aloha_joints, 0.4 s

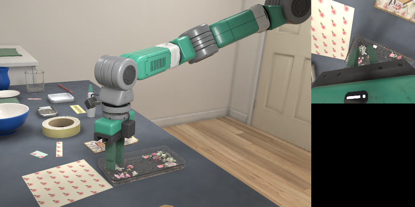R joints 16 66 -70 44 60 -85 80, 652 57 21, 0 0 -100, -82 -57 0, 27. Torso joints 179. Base. Camera 922 644 378, -52 -80 -30, -85 53 6
[0.276, 1.155, -1.224, 0.761, 1.040, -1.490, 1.391, 0.24, 0.179, 0.000, 0.000, 0.000]

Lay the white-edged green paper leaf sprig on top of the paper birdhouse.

[0.287, 1.166, -1.215, 0.793, 1.040, -1.519, 1.404, 0.24, 0.179, 0.000, 0.000, 0.000]
